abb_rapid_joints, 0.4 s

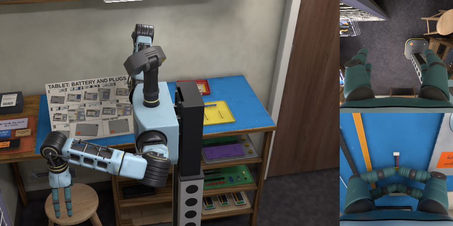R joints 14 133 -97 112 -24 22 16, 62 -590 845, 1 0 -100, -2 100 0, 2, tips 19 -9 109, 19 10 109, -19 6 107, -19 -6 107. L joints -1 120 20 96 123 -103 106, 387 409 1190, 0 0 -100, 0 -100 0, 112, tips 19 66 131, 19 -66 131, -19 -66 131, -19 66 131. Torso joints 690. Base. Camera 207 1409 2227, -13 -80 -59, -99 16 1
T_ROB_R: MoveAbsJ [13.9,132.7,-96.6,111.8,-23.6,22.0,16.3], vmax, fine, tool0;
T_ROB_R: g_MoveTo 2.1;
T_ROB_R: Set_thumb [18.6,-8.8,109.0];
T_ROB_R: Set_index [18.6,9.5,109.1];
T_ROB_R: Set_middle [-18.6,5.7,107.0];
T_ROB_R: Set_ring [-18.6,-5.8,107.4];
T_ROB_L: MoveAbsJ [-0.9,120.5,20.4,96.1,123.4,-103.4,106.0], vmax, fine, tool0;
T_ROB_L: g_MoveTo 111.7;
T_ROB_L: Set_thumb [18.6,66.1,131.1];
T_ROB_L: Set_index [18.6,-66.1,131.0];
T_ROB_L: Set_middle [-18.6,-66.1,131.0];
T_ROB_L: Set_ring [-18.6,66.1,131.0];
Set_torso [689.7];
Set_base [0.0,0.0,0.0];

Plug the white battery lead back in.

T_ROB_R: MoveAbsJ [13.9,132.5,-96.6,111.6,-23.6,21.9,16.4], vmax, fine, tool0;
T_ROB_R: g_MoveTo 0.0;
T_ROB_R: Set_thumb [18.6,-1.8,104.1];
T_ROB_R: Set_index [18.6,-0.5,102.1];
T_ROB_R: Set_middle [-18.6,-0.9,102.4];
T_ROB_R: Set_ring [-18.6,0.8,102.8];
Set_base [0.1,-0.2,0.0];
